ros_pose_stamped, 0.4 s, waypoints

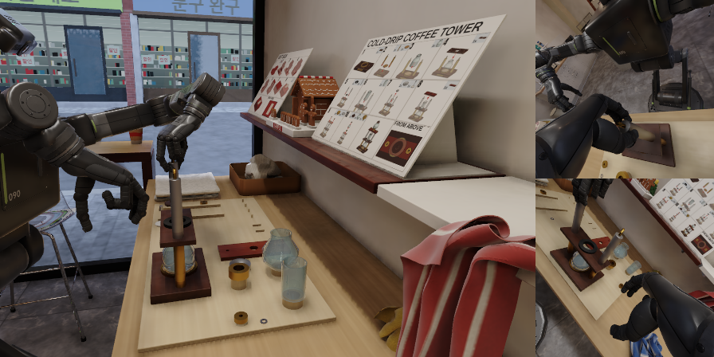R 362 -180 1033, 0 1 -100, 82 57 0, 63, tips 15 8 125, 24 85 126, 6 86 126, -10 40 66, -22 39 59. L 392 138 1052, 0 -1 -100, 70 72 0, 14, tips 26 -32 124, 24 -63 126, 5 -59 123, -10 -40 59, -21 -40 53. Base. Camera 642 -770 1281, 0 96 -27, 100 1 2
right_pose: {position: {x: 0.3624, y: -0.1802, z: 1.0330}, orientation: {x: -0.462, y: -0.887, z: -0.002, w: 0.002}}
right_gripper: {position: 0.0625}
right_thumb: {thumb_x: 0.0147, thumb_y: 0.0081, thumb_z: 0.1247}
right_index: {index_x: 0.0240, index_y: 0.0854, index_z: 0.1256}
right_middle: {middle_x: 0.0063, middle_y: 0.0858, middle_z: 0.1257}
right_ring: {ring_x: -0.0097, ring_y: 0.0399, ring_z: 0.0657}
right_little: {little_x: -0.0216, little_y: 0.0392, little_z: 0.0590}
left_pose: {position: {x: 0.3915, y: 0.1379, z: 1.0522}, orientation: {x: 0.377, y: 0.926, z: -0.003, w: 0.000}}
left_gripper: {position: 0.0137}
left_thumb: {thumb_x: 0.0255, thumb_y: -0.0325, thumb_z: 0.1239}
left_index: {index_x: 0.0237, index_y: -0.0633, index_z: 0.1260}
left_middle: {middle_x: 0.0050, middle_y: -0.0591, middle_z: 0.1229}
left_ring: {ring_x: -0.0096, ring_y: -0.0398, ring_z: 0.0586}
left_little: {little_x: -0.0212, little_y: -0.0398, little_z: 0.0531}
base: {forward: 0.0000, left: 0.0000, turn_left: 0.000}

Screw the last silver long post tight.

right_pose: {position: {x: 0.3624, y: -0.1811, z: 1.0333}, orientation: {x: -0.458, y: -0.889, z: -0.004, w: 0.001}}
right_gripper: {position: 0.0628}
right_thumb: {thumb_x: 0.0148, thumb_y: 0.0074, thumb_z: 0.1247}
right_index: {index_x: 0.0240, index_y: 0.0856, index_z: 0.1256}
right_middle: {middle_x: 0.0063, middle_y: 0.0859, middle_z: 0.1258}
right_ring: {ring_x: -0.0098, ring_y: 0.0399, ring_z: 0.0658}
right_little: {little_x: -0.0212, little_y: 0.0392, little_z: 0.0574}
left_pose: {position: {x: 0.3904, y: 0.1379, z: 1.0523}, orientation: {x: 0.498, y: 0.867, z: 0.000, w: -0.002}}
left_gripper: {position: 0.0012}
left_thumb: {thumb_x: 0.0129, thumb_y: -0.0628, thumb_z: 0.1106}
left_index: {index_x: 0.0207, index_y: -0.0416, index_z: 0.1180}
left_middle: {middle_x: 0.0061, middle_y: -0.0538, middle_z: 0.1201}
left_ring: {ring_x: -0.0105, ring_y: -0.0416, ring_z: 0.0566}
left_little: {little_x: -0.0211, little_y: -0.0408, little_z: 0.0515}
base: {forward: -0.0005, left: 0.0007, turn_left: 0.001}
